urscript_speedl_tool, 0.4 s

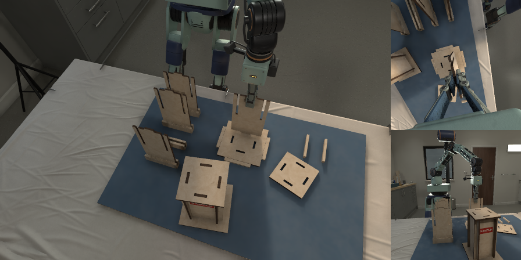R 121 630 491, 0 100 0, 34 0 94, 5. Base. Camera 838, -6 85 53, 100 8 0

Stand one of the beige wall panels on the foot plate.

speedl(in_tool([0.000, 0.000, 0.007, 0.00, 0.00, 0.00]), a=5)
rq_move(254)
set_base([0.000, 0.000, 0.000])
